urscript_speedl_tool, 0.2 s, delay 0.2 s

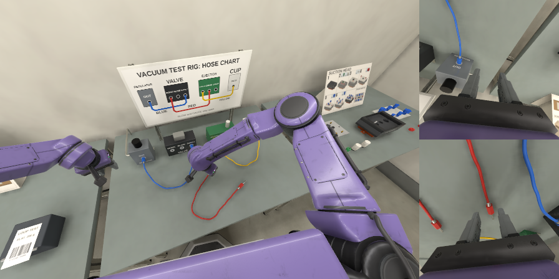R 0 647 333, 18 95 25, -81 0 59, 40. L -413 518 275, -15 95 27, -86 0 -51, 40. Base. Head -10 50. Camera 697, 0 77 64, 100 0 0

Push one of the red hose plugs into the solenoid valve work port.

speedl(in_tool([0.010, 0.003, 0.044, 0.00, 0.00, 0.00]), a=5) # right
rq_move(148) # right
speedl(in_tool([0.000, 0.000, 0.000, 0.00, 0.00, 0.00]), a=5) # left
rq_move(145) # left
set_base([0.000, 0.000, 0.00])
set_head([0.00, 0.00])
